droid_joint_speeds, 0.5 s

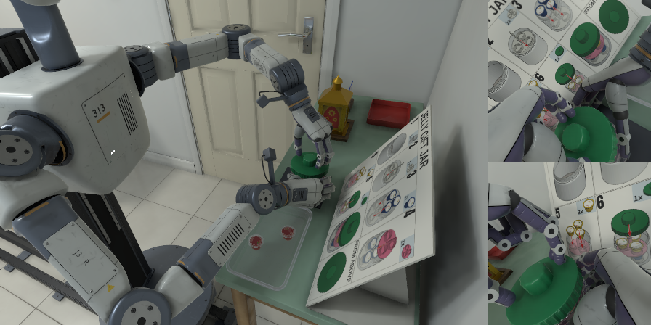R joints 45 21 -67 97 -163 33 -73, 569 124 48, 5 89 -46, 100 -6 0, 88, tips 14 -7 124, 21 96 125, 4 95 125, -13 90 122, -27 90 109. L joints 88 51 -91 107 75 -53 23, 566 142 109, 1 0 -100, -78 62 -1, 57, tips 17 -10 125, 24 -82 126, 6 -82 126, -10 -41 62, -22 -40 55. Torso joints 602. Base. Camera 567 -510 602, -22 76 -61, 97 22 -8

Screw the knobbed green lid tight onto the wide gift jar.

[-0.01, 0.00, 0.00, -0.01, -0.01, -0.01, 0.00, 0.24, 0.000, 0.000, 0.000, 0.000, 0.000, 0.000, 0.000, 0.000, 0.000, 0.000, 0.000, 0.000, 0.000, 0.000, 0.000, -0.20, -0.31, 0.23, 0.13, -0.75, -1.10, 1.75, 0.41, -0.001, -0.002, 0.000, 0.000, 0.000, 0.000, 0.000, 0.000, 0.000, 0.000, 0.000, 0.004, 0.001, 0.001, 0.008, 0.007, 0.000, 0.000, 0.000]
